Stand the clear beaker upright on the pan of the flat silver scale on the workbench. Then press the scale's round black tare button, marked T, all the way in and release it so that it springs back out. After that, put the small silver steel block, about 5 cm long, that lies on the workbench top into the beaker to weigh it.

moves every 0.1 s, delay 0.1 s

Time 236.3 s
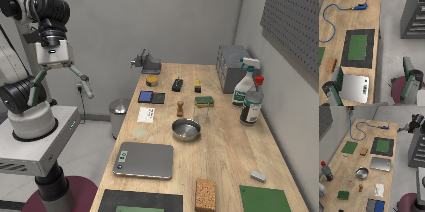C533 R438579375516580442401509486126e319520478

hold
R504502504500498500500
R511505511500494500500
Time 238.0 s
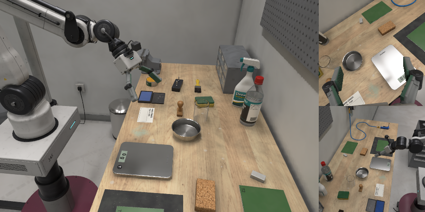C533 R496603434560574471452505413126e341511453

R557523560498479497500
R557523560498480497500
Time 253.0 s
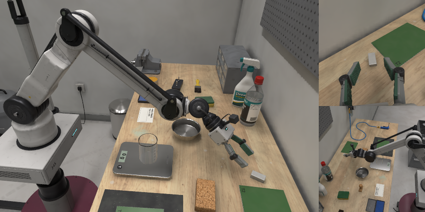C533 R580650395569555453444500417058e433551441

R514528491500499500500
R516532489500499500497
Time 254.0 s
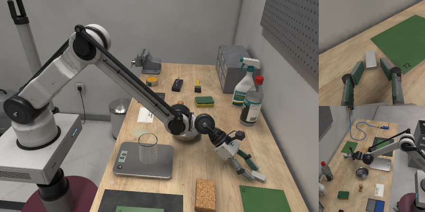C533 R587664390570555454445500417034e443561438

hold
hold
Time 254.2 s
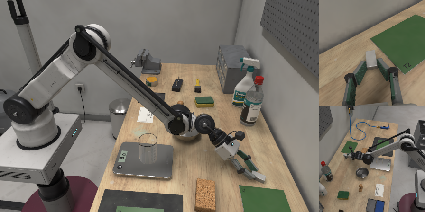C533 R587664390570554454445500417027e443561438

hold
hold
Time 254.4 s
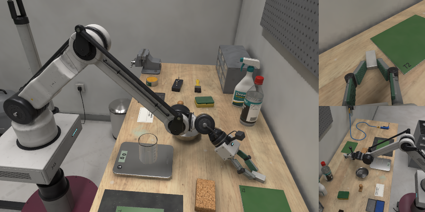C533 R587664390570554454445500417026e443561438

hold
R500491500
R500481501
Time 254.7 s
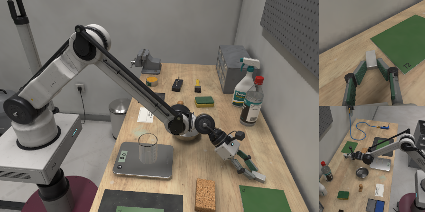C533 R587664390570555454445500417026e442561438

R496467501501500501500
R490458502502501502500
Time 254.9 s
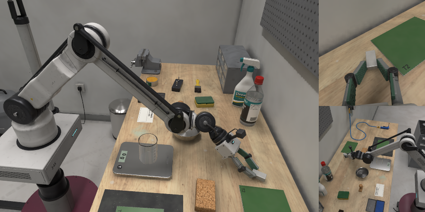C533 R586659390570555454445500417026e440559438

R473457504505503506500
R456460507509506510500
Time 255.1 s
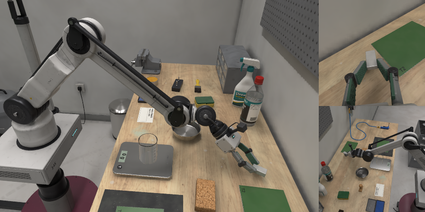C533 R583652391567558454444501417026e435554439

R441467509513508514500
R432472510515509516500
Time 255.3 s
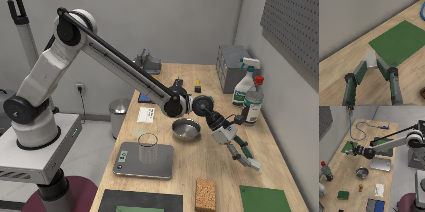C533 R574645392561566456440502420026e428547440

R427476511516509518500
R425476512517509519500
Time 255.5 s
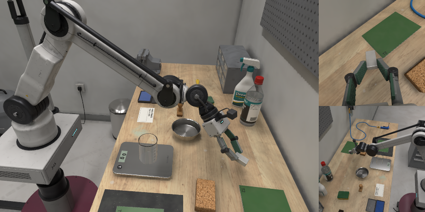C533 R562641394552575460436503423026e419540441

R425476513518509520500
R425476512518509520500
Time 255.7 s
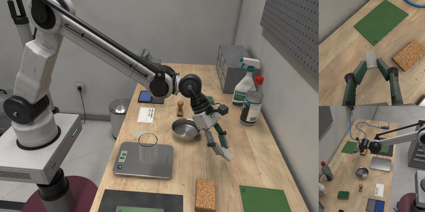C533 R550637396541584465432504427026e411535442

R424476512518509520500
R424476513519508520500
